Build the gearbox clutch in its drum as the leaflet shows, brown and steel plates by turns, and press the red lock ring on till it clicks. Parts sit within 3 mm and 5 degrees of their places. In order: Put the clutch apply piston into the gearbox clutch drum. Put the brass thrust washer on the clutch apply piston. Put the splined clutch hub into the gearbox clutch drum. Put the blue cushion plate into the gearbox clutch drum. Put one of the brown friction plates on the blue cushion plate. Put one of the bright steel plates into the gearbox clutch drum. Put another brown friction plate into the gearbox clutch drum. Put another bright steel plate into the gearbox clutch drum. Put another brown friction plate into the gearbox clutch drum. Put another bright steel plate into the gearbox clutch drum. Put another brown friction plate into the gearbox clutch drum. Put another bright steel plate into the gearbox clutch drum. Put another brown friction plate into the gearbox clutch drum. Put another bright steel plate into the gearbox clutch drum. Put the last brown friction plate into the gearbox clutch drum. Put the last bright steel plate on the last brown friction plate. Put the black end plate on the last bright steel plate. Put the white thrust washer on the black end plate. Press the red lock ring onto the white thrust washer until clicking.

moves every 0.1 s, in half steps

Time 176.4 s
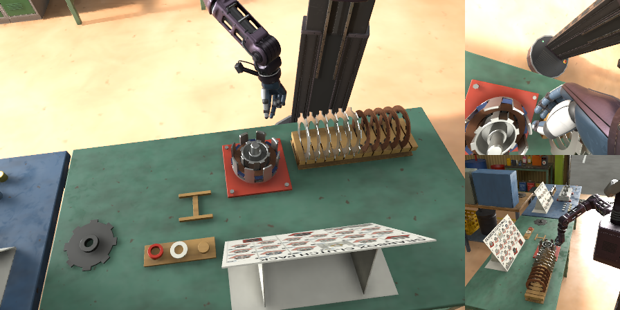C554 R515691421490575435541563566010t512528604i520551605m506551605r492534555l482532550e475614478

R534482488523528481500
R532482487523528481500
R532482487523528482500
R532482487521528482500
R534482488522528480500
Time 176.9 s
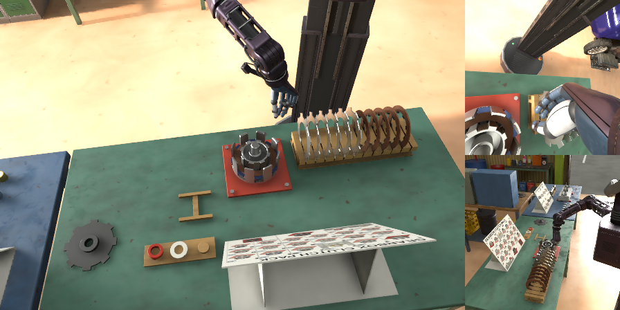C554 R523687418490588453565542563010t512528604i520551605m506551605r492534555l482532550e479614472

R534482488523530481500
R532484487523530481500
R532482487523530482500
R532484487523528482500
R531484489523528482500e513506486
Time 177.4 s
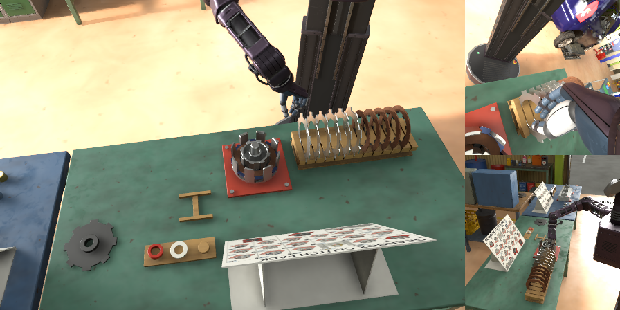C554 R530683416495596473585518550010t512528604i520551605m506551605r492534555l482532550e483616467

R531484489522528480500e513504486
R532482487522530480500
R532482487522530480500
R531484489523528482500
R529484489523528482500
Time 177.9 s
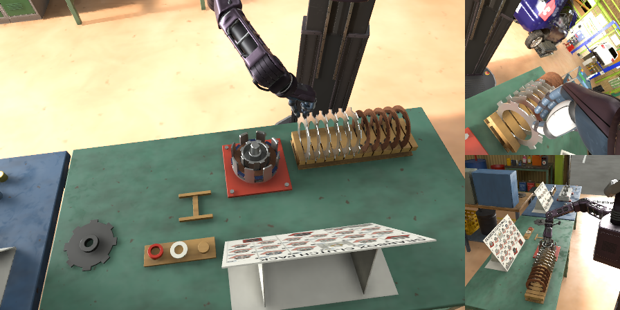C554 R538679413507599492596495529010t512528604i520551605m506551605r492534555l482532550e486618464

R529488491521528482500
R522504493515522486500
R513518498510512491500
R508518501
hold
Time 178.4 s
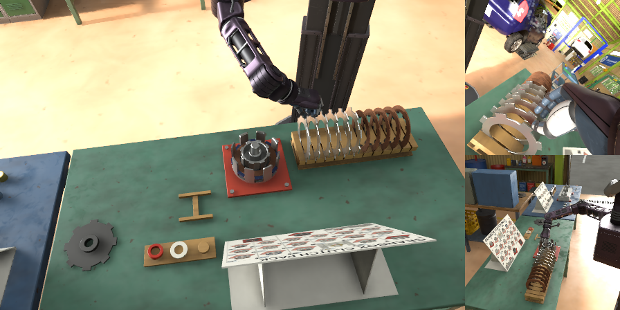C554 R542681412517598503598482513010t512528604i520551605m506551605r492534555l482532550e488623463

hold
hold
hold
R500514500
R498530499
R500544500e510520497
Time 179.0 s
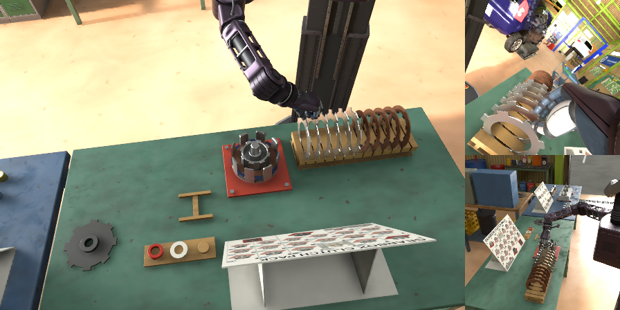C554 R542684411517598502598483513010t512528604i520551605m506551605r492534555l482532550e489624463

R502546501e509518499
R501538503
R503526503t500505500i500496500m500495500
R502512501
R502506501t500505500i500496500
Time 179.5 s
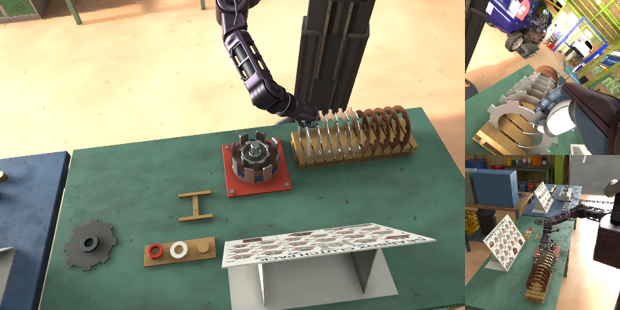C554 R542692411517598502598483513004t512531604i520548605m506548605r492534555l482532550e491628462

Rt500505500i500495500m500495500
Rm500495500
Rt500499500m499500500
Rt501508497i498497499m499497498l500501499
Rt502517493i498494497m499494496r500500497l500500498
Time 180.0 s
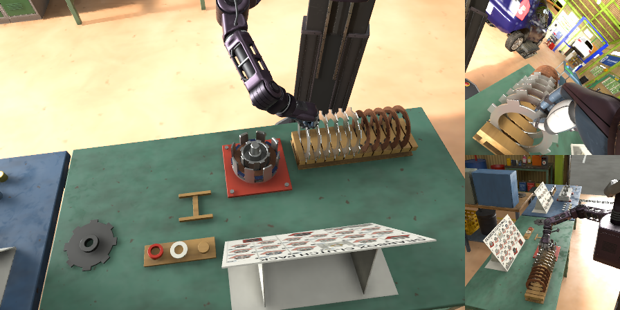C554 R542692411517598502598483513000t512533605i520545606m505545605r492534555l482533549e491628462

Rt503523490i497492496m499490495
Rt503520491i498491496l501500498
Rm499490494r500500498l501501498
Rr500500498
Rr500500498l500500498
hold
R503498503t502519492i497490496r500500498l500500498
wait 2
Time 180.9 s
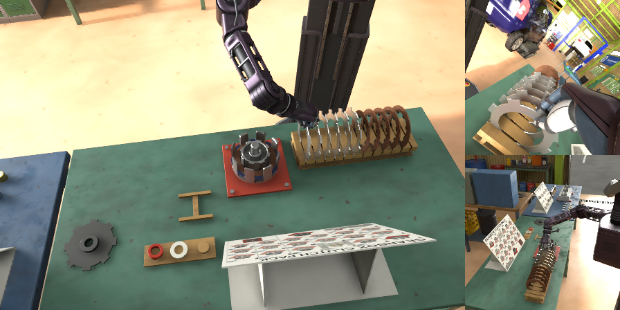C554 R542692412517598502598483513000t512535604i519545605m505545605r492534549l482533544e491628462

Rm499490495r500501498l500501499
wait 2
R501474503
R501448503r499501499l500501499
R504414501
R504392501e480440508
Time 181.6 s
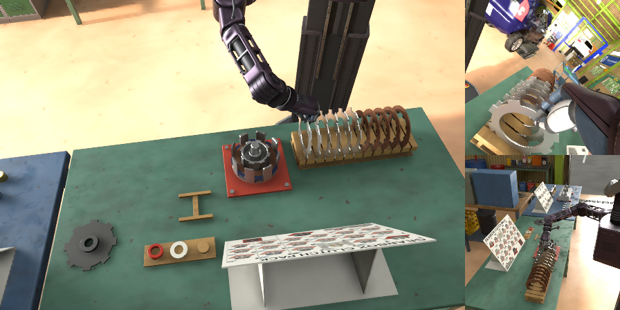C554 R542684412517598502598483513000t512535604i518545605m504545605r491536547l482535543e489624463

R504378501e482432509
R503374503e485432508
R503376503e492440506
R501386503501498503500e496446507
R497420501499492510500e508452496
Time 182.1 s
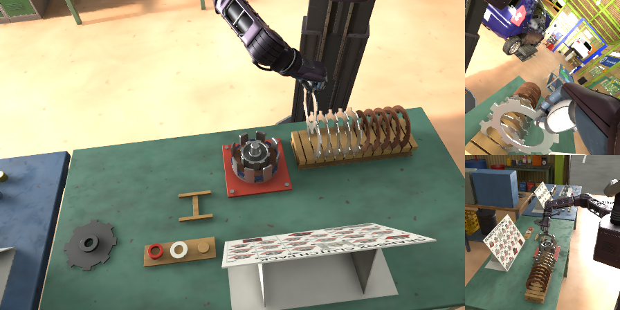C554 R542654412517599502598483513000t512535604i518545605m504545605r491536547l482535543e486609465

R493458502495486520500
R489492502494480525500
R484504503492476529500t502519491
R484514505490474530500e520468486
R485514506489472532500e522452491
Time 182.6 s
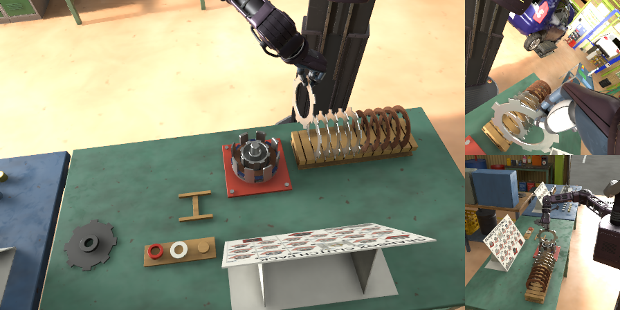C554 R537651412496600498595504530000t511535604i518545605m504545605r491536547l482535543e489601462

R485516506487474532500e522452493
R485516506487474532500e519464494
R484516505485474531500e515464499
R481514506483474530500e512464502
R481514506482474528500t501519492e506470506
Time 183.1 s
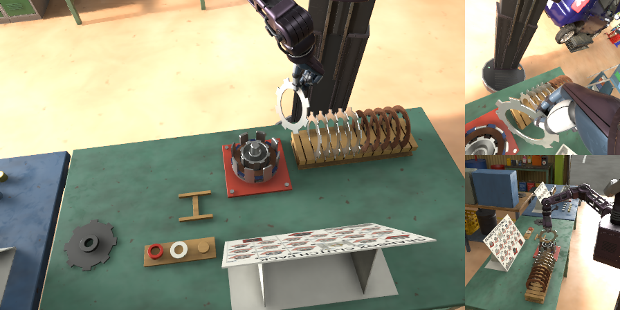C554 R532656412473595482582532548000t511534604i518545605m504545605r491536547l482535543e494591461

R482516509480474527500
R482516509480474527500
R483516507478474526500
R483516507477474524500
R483516507475474523500
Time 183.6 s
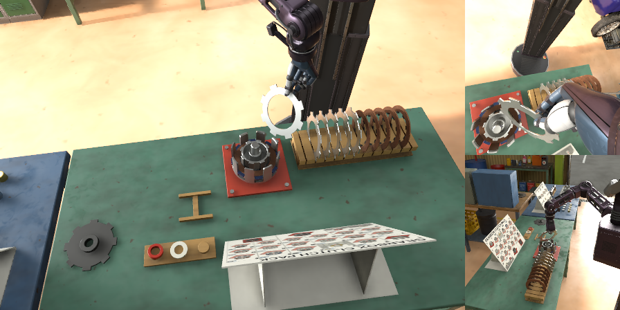C554 R526660412459582459560557556000t511534604i518544605m504544605r491536547l482535543e493587463

R480518508475474523500
R480518508476474521500e481510513
R480520508476474521500e471524516
R480522508474474521500e466532518
R478526507472474520500e466540518
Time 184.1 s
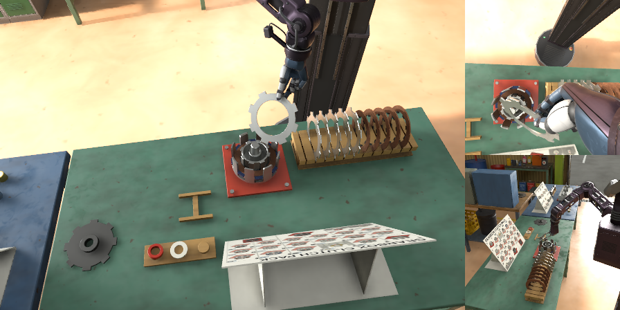C554 R520665413458563435535578552000t511534604i518544605m504544605r491536547l482535543e488590466

R478526507471474518500e465538522
R477528507470474515500e463542528
R479530506470474513500e457552534
R479530506468474513500e455562540
R477530505466474512500t501520491i499491496e457564545
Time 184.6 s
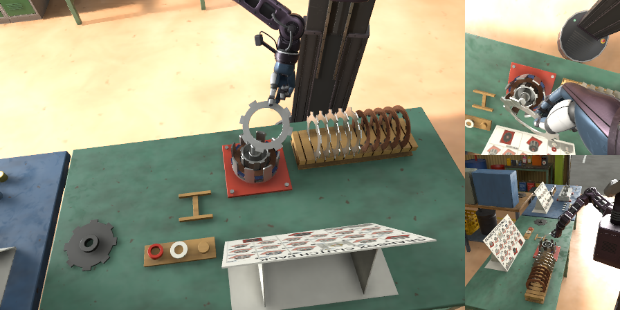C554 R515671413469539414515592536000t511534604i518544605m504544605r491536547l482535543e479602473

R477530507467474510500e459568554
R477530507468474508500
R477530505466472507500
R475530504466472507500e469558568
R475530504466472506500
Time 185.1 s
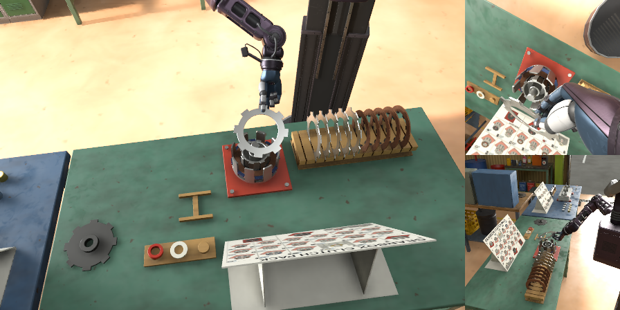C554 R509678414488512402503599512000t511534604i519544605m504544605r491536547l482535543e471616486

R473530504465474503500
R474530502466474501500
R476534502466474501500
R478546501470476500500
R482560502478482501500
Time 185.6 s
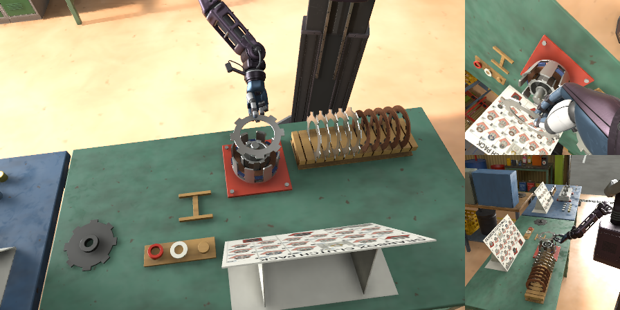C554 R504686414509485402502599485000t511534604i519544605m504544605r491536547l482535543e468628498

R490566503487488502500
R497562501
R502540501
hold
hold
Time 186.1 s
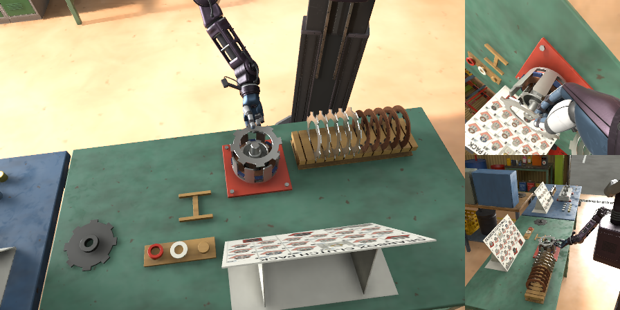C554 R502698414514479403502598479000t511533604i519544605m504544605r491536547l482535543e470636498

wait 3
R504498499
R505498497
hold
Rt500520491i499492497m500492496
hold
hold
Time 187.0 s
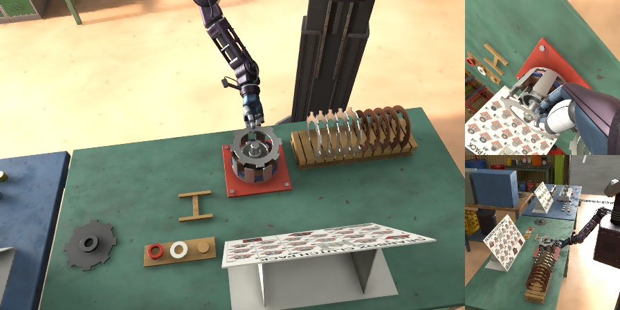C554 R502698414514480403502598480000t511533604i519544605m504544605r491536547l482535543e470636497

R504500499501502498500
R502504501
R502512501501504498500
R501518503502504501500
R504522501502502501500
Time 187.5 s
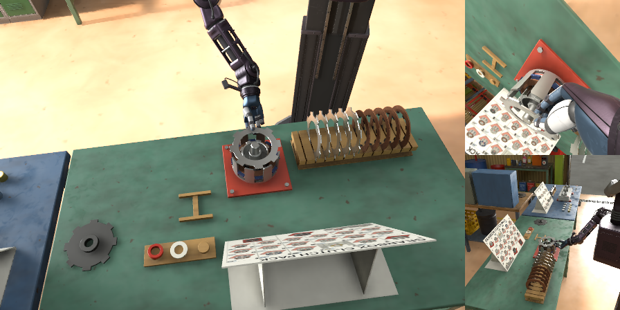C554 R502700414512481403503598481000t511533604i520544605m504545605r491536547l482535543e471637497

R504526501504500501500
R504530501
R502530501504500499500
R502526501511500499500t502522490i499494497
R502518501516502501500
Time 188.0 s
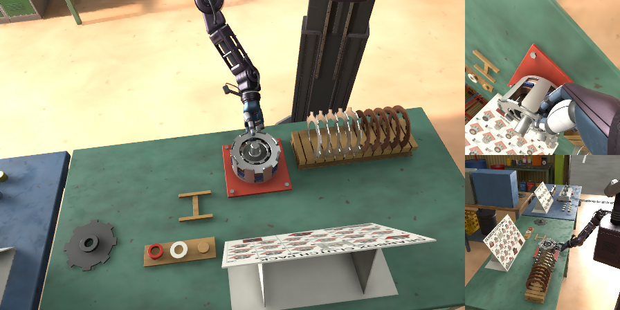C554 R502707414512485402502599485000t510533604i519543605m504544605r491536547l482535543e472640495

R502512501525502502500e499474477
R503510499530500504500e500466470
R503506499534500505500
R503506499535500503500
R503504499528500503500e504464470
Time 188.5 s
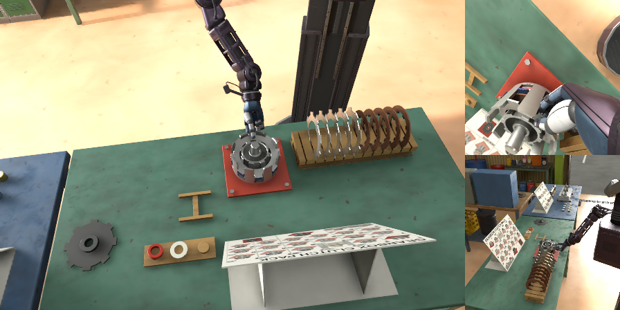C554 R502709414512510401499599510000t510533604i520543605m504543605r491536547l482535543e472631488

R503502499523500501500
R502502501514500503500
hold
hold
hold
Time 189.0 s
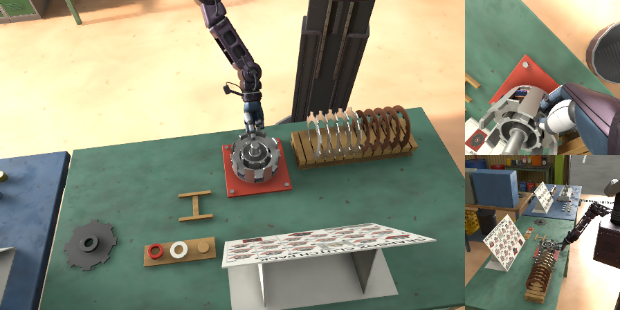C554 R502710414512521403497598520000t511534604i520544605m504544605r491536547l482535543e473627484

Rt501511496i499496498m500496498e496510511
R501502503t501500500i500501500m500499500
Rt500498500i500502500m500502500
R501500503t500497500i500503500m500504500
R501500509
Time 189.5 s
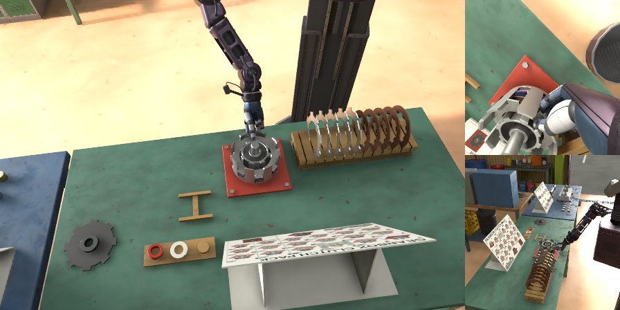C554 R502710414511521403497598521001t511530605i520545604m505544605r491536547l482535543e473628485

R501500517
R499502527i501502501e488506530
R497498533m499503501e486504535
R497482533508500501500i500501500e484482528
R497464528516500501500e486460516
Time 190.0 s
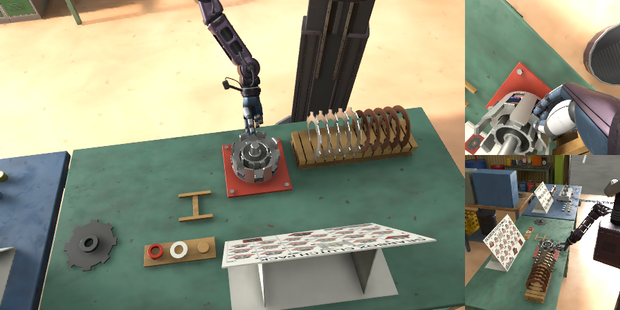C554 R501709421511523403497597523006t511530604i520548605m504550606r491536547l482535543e470628491

R499448521527500503500i500499499m500499499e487438506
R500440513532500505500t501500500m501500499r500498502l500499501e492432497
R501448509530500504500i500500501r500498505l500498504e496438494
R502462507522500503500i500501501m501500500r500499504l500499503e500458494
R503478505512500502500t501500500r500500503l500500504
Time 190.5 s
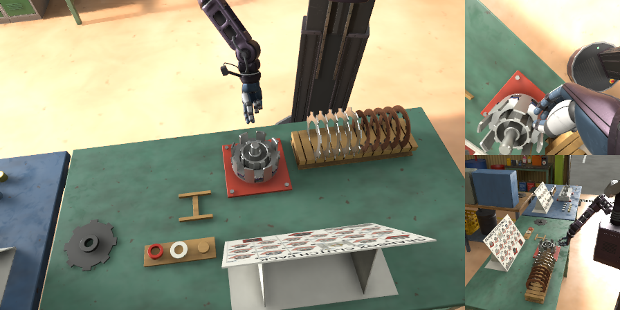C554 R501699425511543411495590543006t512530604i520548606m505549605r491534551l482534546e469614491

Rr500500502l501499503
Rl501499503
Rr500500502l501499502
Rr500500502
Rl500500501
Rr500500502
hold
R500500500
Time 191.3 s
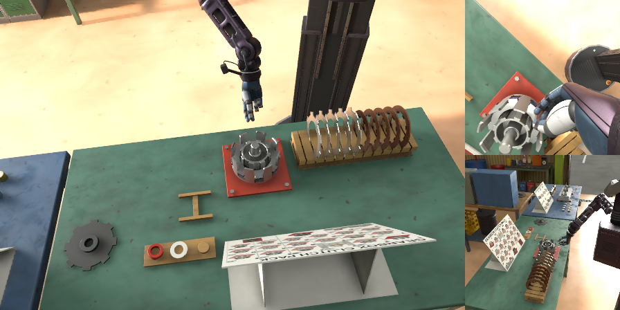C554 R501697425511545411495589545006t512530604i520548606m505549605r491534555l482533550e469613491

hold
R502500501
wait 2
R521490501503506497500t500498500i500503500m500502500e503506499
R542480500508514494500e503508492
R568468498514522490500e510512478
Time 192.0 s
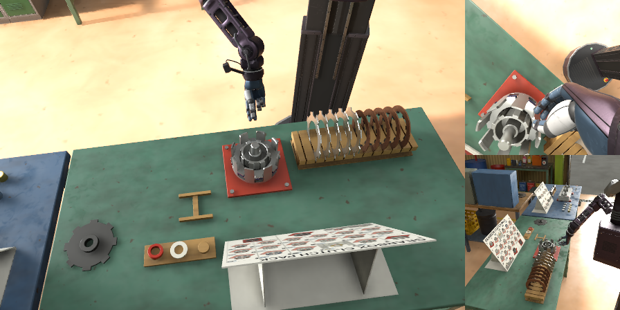C554 R504696425508547412498588547009t512529604i520550606m505550605r491534556l482533550e469614490

R587460498517528487500e517514463
R601454496520532486500e527508444
R602454497520534486500e536496432
R602454497520534486500
R601456496518534485500
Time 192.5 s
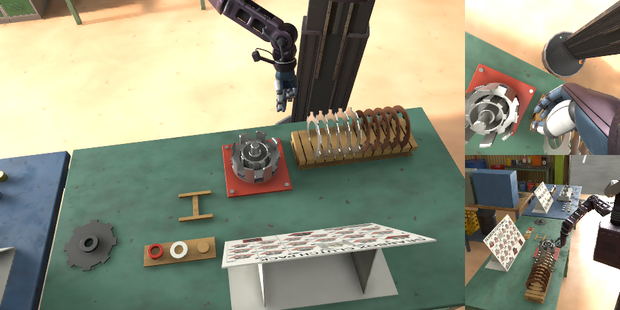C554 R526686424492560421522579558010t512528604i520551606m505551605r491534556l482533550e476614476

R601460496518534485500
R599468495520534486500
R599476495520534484500
R599484495520534484500
R599490495518532485500e570492442
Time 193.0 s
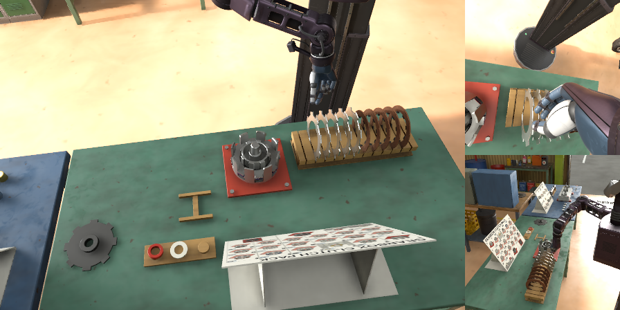C554 R550679423479574436549564559010t512528604i520551606m505551605r491534556l482533550e491613459

R599492495518532485500e573494447
R599494495518532485500e570498454
R600496498520534484500e568514462
R598492497518534485500
R598494497518534485500
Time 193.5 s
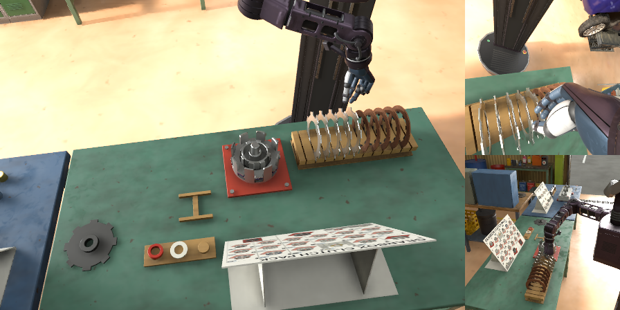C554 R573678423474586456572548551010t512528604i520551606m505551605r491534556l482533550e509614448

R599494495518534485500
R597494495518532483500
R596494497518532483500
R596496497520534486500
R596496497520534486500
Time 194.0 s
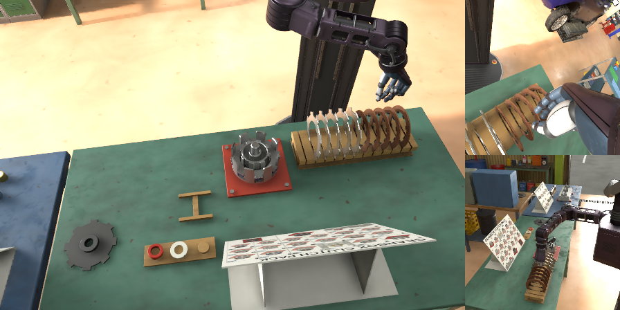C554 R597677422476595479589530534010t512528604i520551606m505551605r491534556l482533550e526619443

R594496496518534485500
R590498497516532484500
R579504497513528486500
R553520499510518491500
R523530499
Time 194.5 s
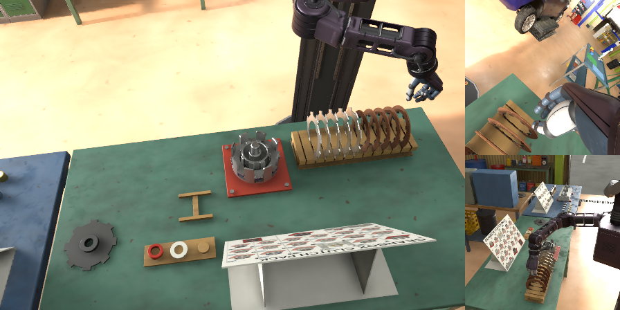C554 R617678422484599498598517514010t512528604i520551606m505551605r491534556l482533550e541625442

R506526502
hold
hold
hold
hold
hold
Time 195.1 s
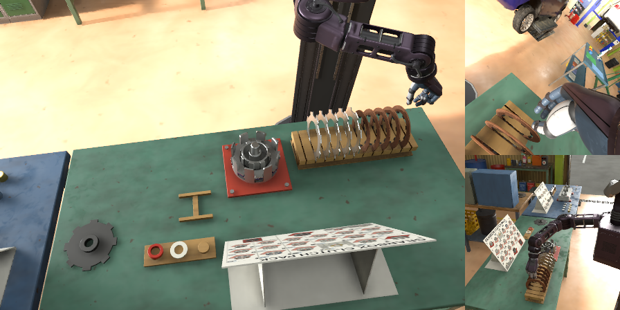C554 R618682422484599498598516513010t512528604i520551606m505551605r491534556l482533550e542627443

hold
R499500502
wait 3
R500514500
R497530497e499532508
R496542499e501542511
R498544499
